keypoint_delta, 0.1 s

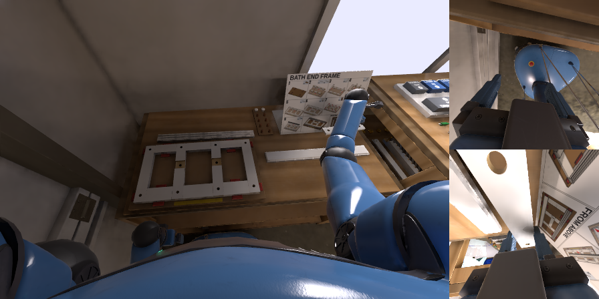R 637 611 549, 49 87 9, -17 0 99, 39. L -230 757 57, 0 100 0, 100 0 8, 94. Base. Head -4 56. Camera 1502, 0 83 56, 100 0 0

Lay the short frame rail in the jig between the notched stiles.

R463463514493501535507501458 L499500500501501501501501501 B500500500
